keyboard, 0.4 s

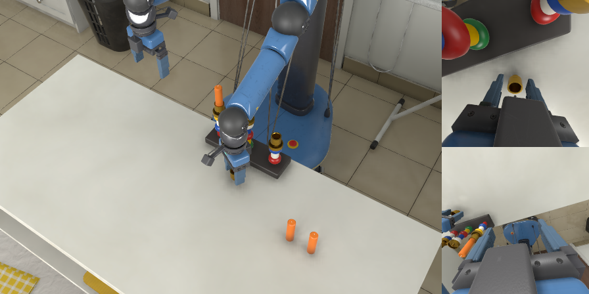R -234 956 1066, 0 100 0, -74 0 67, 94. L -9 1190 854, 0 100 0, 44 0 -90, 50. Camera 1217, -3 78 62, 100 4 0

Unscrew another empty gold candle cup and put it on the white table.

L> r30 w1
